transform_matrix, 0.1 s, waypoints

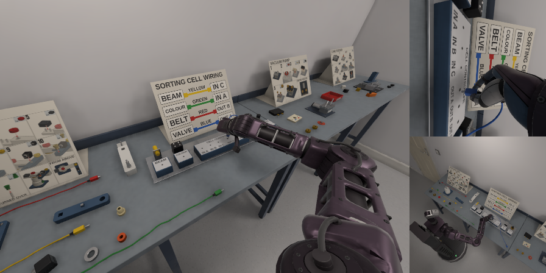R 558 -420 85, 34 -62 -71, 88 48 0, 1, tips 12 30 104, 16 50 105, 5 38 52, -8 36 47, -18 35 43. Base. Head -30 38. Camera 125 -47 503, 68 -40 -62, -51 -86 0
matrix: -0.341 0.875 0.344 0.558 0.619 0.484 -0.619 -0.420 -0.708 0.002 -0.707 0.085; gripper: 0.001; thumb: 0.012 0.030 0.104; index: 0.016 0.050 0.105; middle: 0.005 0.038 0.052; ring: -0.008 0.036 0.047; little: -0.018 0.035 0.043
base: 0.000 0.000 0.000
head: -0.529 0.666

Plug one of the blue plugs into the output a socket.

matrix: -0.343 0.877 0.335 0.557 0.628 0.480 -0.613 -0.420 -0.699 0.000 -0.716 0.085; gripper: 0.000; thumb: 0.016 0.047 0.097; index: 0.016 0.033 0.098; ring: -0.008 0.034 0.048
base: 0.000 -0.001 0.000
